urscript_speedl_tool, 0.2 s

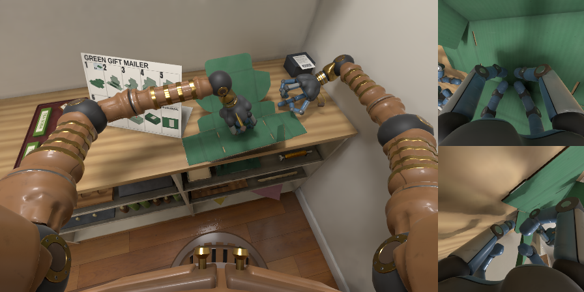R 298 669 669, -76 63 -15, -57 -77 -29, 15, tips 0 0 179, 34 0 132, 0 34 132, -35 0 132. L 111 677 545, 39 91 12, -42 29 -86, 27, tips 0 23 178, 24 0 179, 0 -24 179, -24 -1 179. Base. Head 1 57. Camera 704, 0 84 54, 100 0 0

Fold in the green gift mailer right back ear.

speedl(in_tool([-0.089, -0.003, 0.055, -0.03, -0.02, -0.01]), a=5) # right
rq_move(235) # right
set_thumb([0.000, 0.000, 0.000]) # right
set_index([0.000, 0.000, 0.000]) # right
set_middle([0.000, 0.000, 0.000]) # right
set_ring([0.000, 0.000, 0.000]) # right
speedl(in_tool([-0.004, 0.000, 0.000, 0.00, 0.00, 0.00]), a=5) # left
rq_move(195) # left
set_thumb([0.000, 0.000, 0.000]) # left
set_index([0.000, 0.000, 0.000]) # left
set_middle([0.000, 0.000, 0.000]) # left
set_ring([0.000, 0.000, 0.000]) # left
set_base([0.000, 0.000, 0.00])
set_head([0.00, 0.00])
